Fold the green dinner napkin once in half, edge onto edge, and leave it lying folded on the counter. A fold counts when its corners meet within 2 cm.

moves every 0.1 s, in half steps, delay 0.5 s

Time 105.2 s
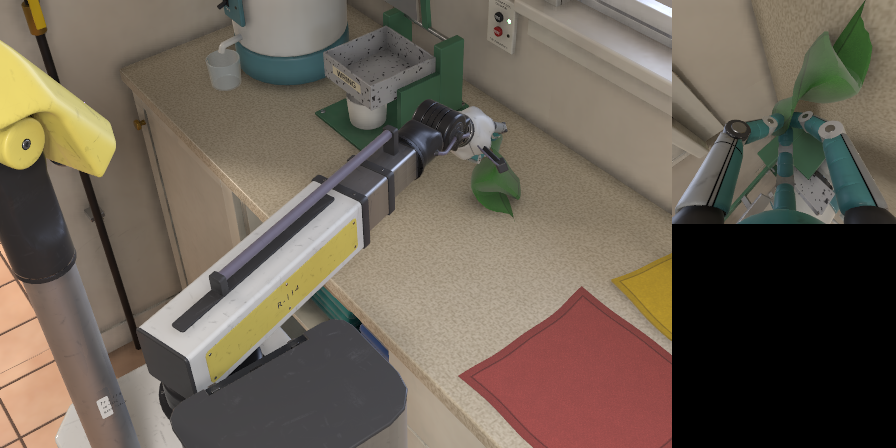C542 R560763599546561565413546519005t500493646i509508648m491508647e515725541

R539466462527518502500
R541466462527518502500
R542466464527518502500
R542466464527520502500
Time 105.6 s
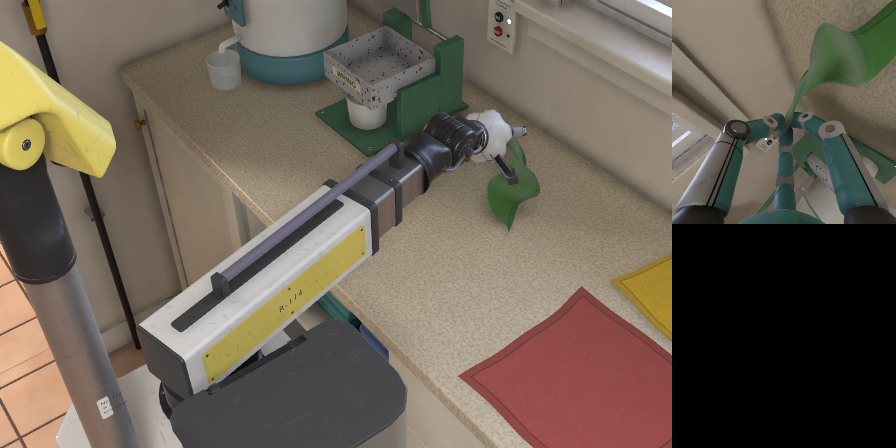C542 R567756591554549568416539538005t500493646i509508648m491508647e517726532

R539466465527520502500
R535466465527518502500
R534468467527516502500
R532472470522516502500
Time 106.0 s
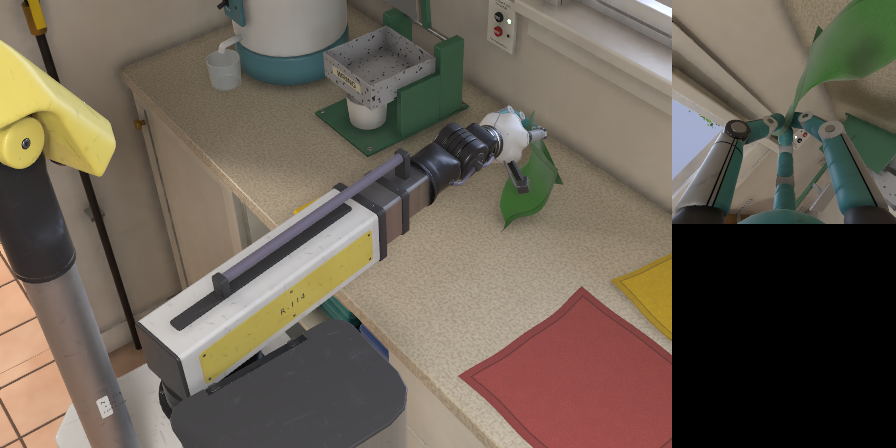C542 R577748583563536569422528556005t500492646i509508648m491508647e520725524

R529476475521514501500
R524480479518512501500
R521484480513510501500
R516488484512508500500
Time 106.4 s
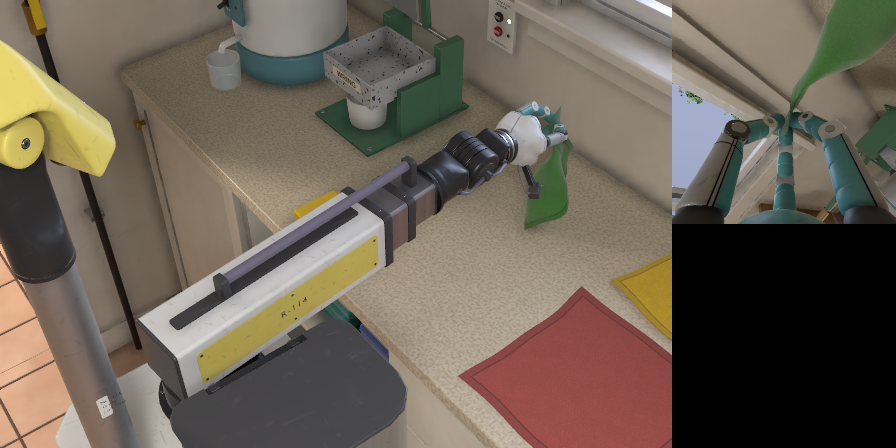C542 R584741576571525566430514570005t500492646i509508648m491508647e522725519

R512490488509506501500
R509494493507506500500
R506496494
hold
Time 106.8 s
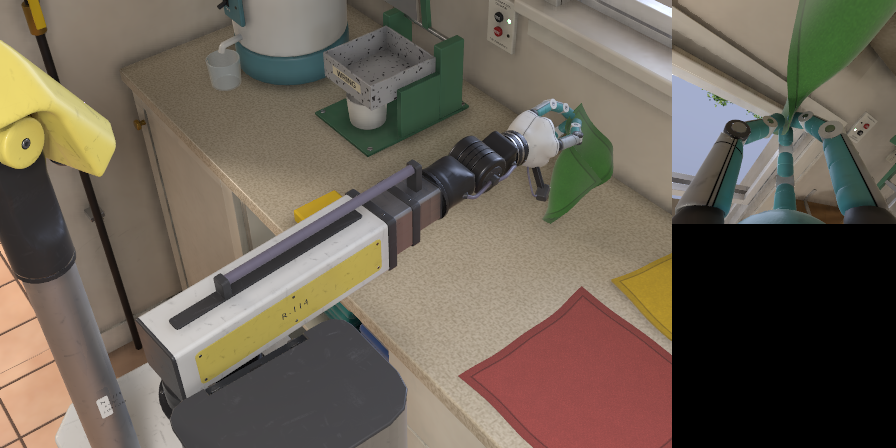C542 R589737572575519563435505576005t500493646i509508648m491508647e523725517

hold
hold
hold
hold
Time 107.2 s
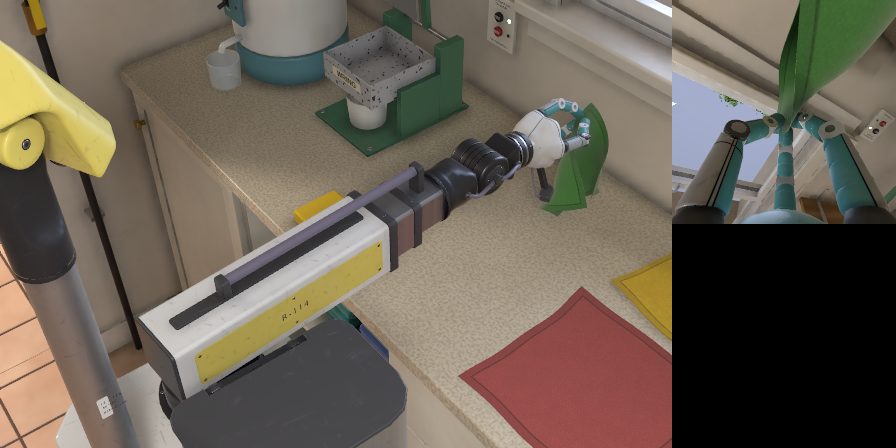C542 R592735569578515561439501579005t500493646i509508648m491508647e524726517

hold
hold
hold
hold
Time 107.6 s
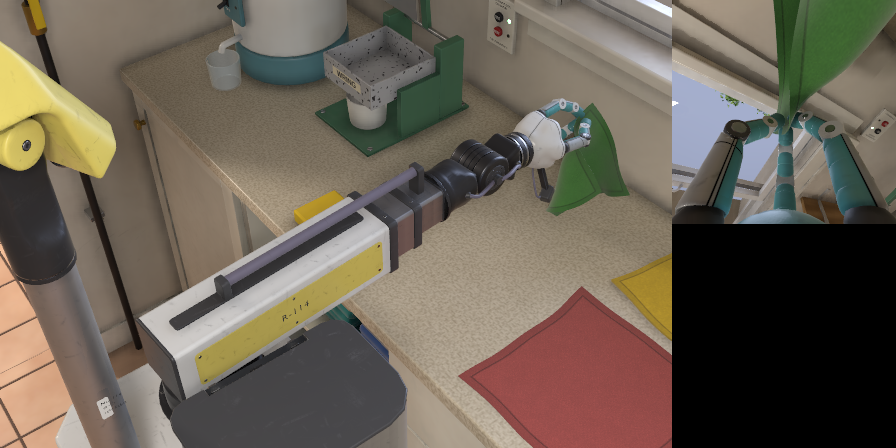C542 R592735569578515560439501579005t500492646i509508648m491508647e524726517

hold
hold
hold
hold
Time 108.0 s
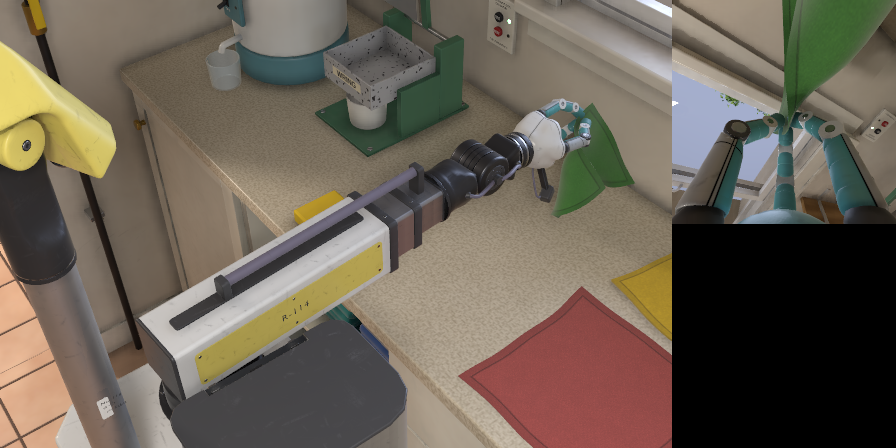C542 R592735569578515560439501579005t500492646i509508648m491508647e524726517

hold
hold
hold
hold
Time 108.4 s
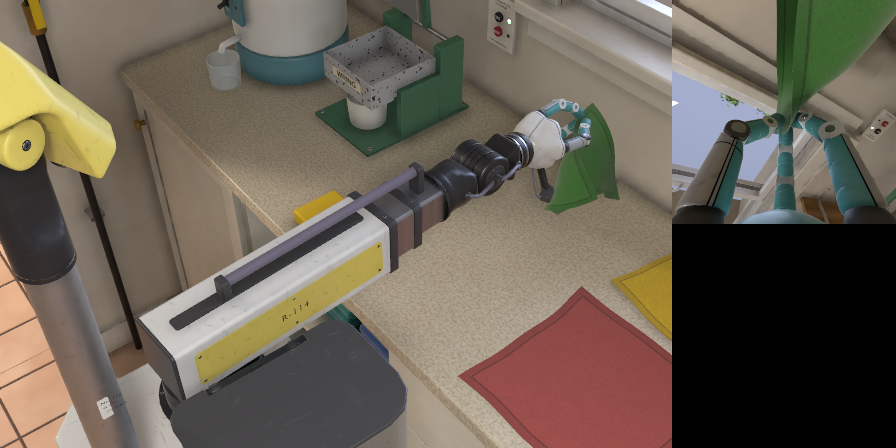C542 R592735569578515560439501579005t500492646i509508648m491508647e524726517

hold
hold
hold
hold
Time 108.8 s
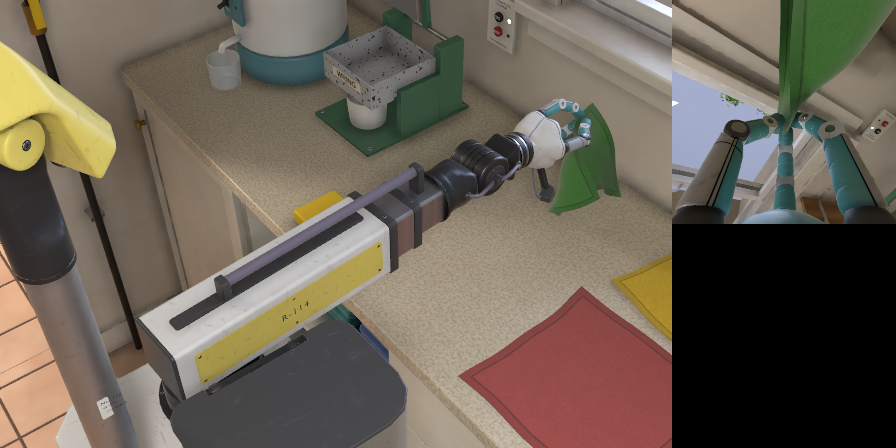C542 R592735569578515560439501579005t500492646i509508648m491508647e524726517

hold
hold
hold
hold
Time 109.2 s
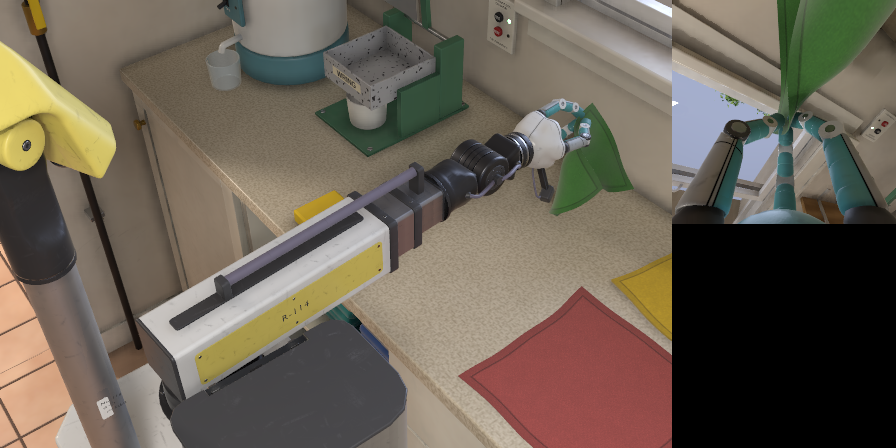C542 R592735569578515560439501579005t500492646i509508648m491508647e524726517

hold
hold
hold
hold
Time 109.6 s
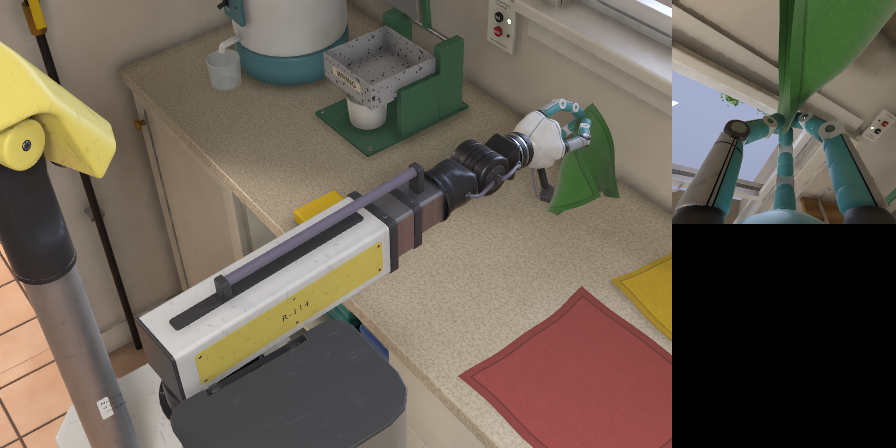C542 R592735569578515560439501579005t500492646i509508648m491508647e524726517

hold
hold
hold
hold
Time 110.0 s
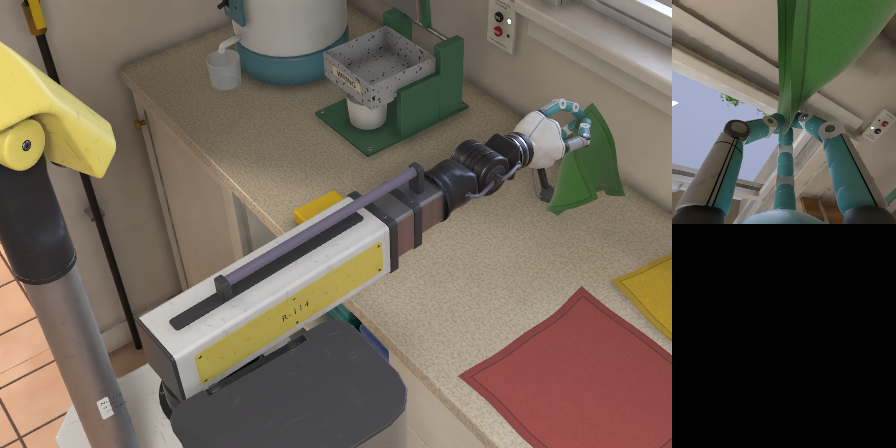C542 R592735569578515560439501579005t500492646i509508648m491508647e524726517

hold
hold
hold
hold
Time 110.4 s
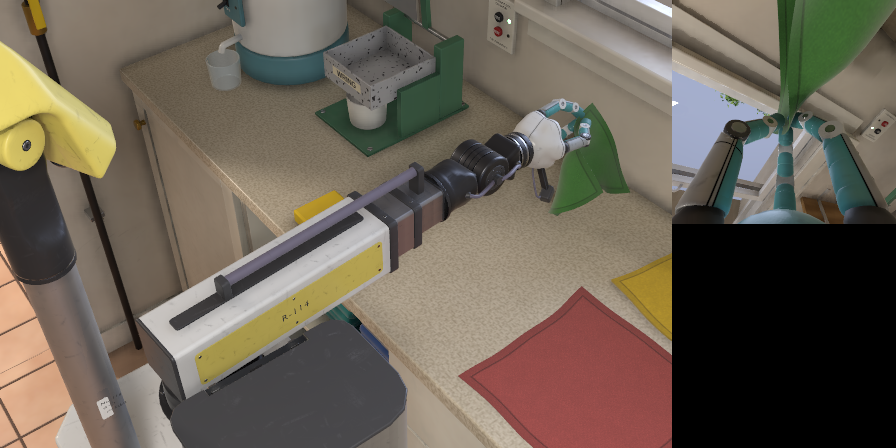C542 R592735569578515560439501579005t500492646i509508648m491508647e524726517

hold
hold
hold
hold
